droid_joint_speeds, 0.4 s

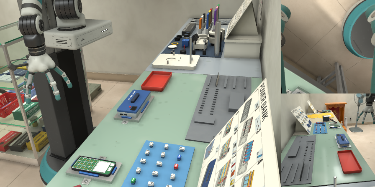R joints 64 24 120 0 37 -154, 259 -405 901, 0 0 -100, 0 100 0, 158, tips 0 -90 147, 85 -28 147, 53 73 147, -53 73 147, -85 -28 147. Torso joints 680. Base. Camera 1089 -1077 1343, -46 77 -44, 87 49 -7

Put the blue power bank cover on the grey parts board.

[0.00, 0.00, -0.01, 0.00, 0.01, 0.00, 0.00, 0.000, 0.000, 0.000, 0.000, 0.000, 0.000, 0.000, 0.000, 0.000, 0.000, 0.000, 0.000, 0.000, 0.000, 0.000, 0.000, 0.026, -0.014, 0.000]
